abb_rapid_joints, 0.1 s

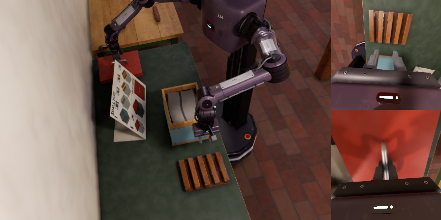R joints 76 52 -122 45 -51 21 -62, 493 -555 94, 0 0 -100, -42 -91 0, 11. L joints 116 54 -130 89 -72 15 7, 515 368 300, 0 0 -100, 91 -42 0, 35. Torso joints 868. Base. Camera 1004 915 1519, -29 -53 -80, -81 58 -9
T_ROB_R: MoveAbsJ [76.3,52.4,-121.6,45.1,-51.4,21.5,-62.1], vmax, fine, tool0;
T_ROB_R: g_MoveTo 11.3;
T_ROB_L: MoveAbsJ [116.2,54.2,-129.5,88.7,-72.4,15.2,7.0], vmax, fine, tool0;
T_ROB_L: g_MoveTo 34.6;
Set_torso [868.5];
Set_base [0.0,0.0,0.0];

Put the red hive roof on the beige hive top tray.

T_ROB_R: MoveAbsJ [85.5,58.4,-121.3,53.9,-58.8,17.8,-63.6], vmax, fine, tool0;
T_ROB_R: g_MoveTo 0.3;
T_ROB_L: MoveAbsJ [116.1,54.2,-129.6,88.7,-72.3,15.1,7.0], vmax, fine, tool0;
Set_base [-0.2,-0.1,0.0];
